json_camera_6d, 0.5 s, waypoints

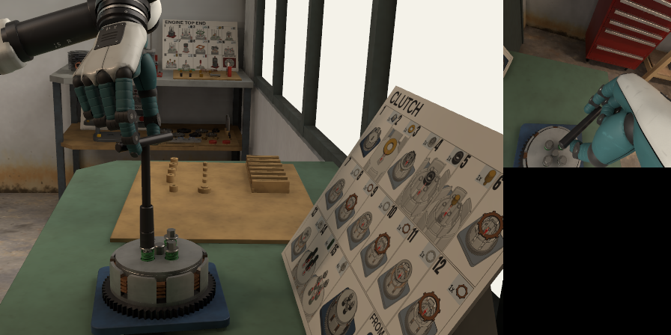R -124 -33 675, 22 95 21, -22 26 -94, 25, tips 15 19 124, 15 75 125, 6 43 74, -10 40 66, -21 39 60. Base. Camera 1175, 4 -96 -28
{"arm": {"position": [-0.124, -0.033, 0.675], "rotation": [0.951, -0.163, -0.263, -0.216, 0.259, -0.941], "gripper": 0.025, "thumb": [0.015, 0.019, 0.124], "index": [0.015, 0.075, 0.125], "middle": [0.006, 0.043, 0.074], "ring": [-0.010, 0.040, 0.066], "little": [-0.021, 0.039, 0.060]}, "base": [0.000, 0.000, 0.000]}

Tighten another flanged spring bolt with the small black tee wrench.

{"arm": {"position": [-0.122, -0.045, 0.671], "rotation": [0.753, -0.275, 0.599, 0.656, 0.234, -0.718], "gripper": 0.028, "thumb": [0.015, 0.017, 0.124], "index": [0.015, 0.075, 0.125], "middle": [0.006, 0.043, 0.075], "ring": [-0.010, 0.040, 0.066], "little": [-0.021, 0.039, 0.059]}, "base": [0.000, 0.000, 0.001]}
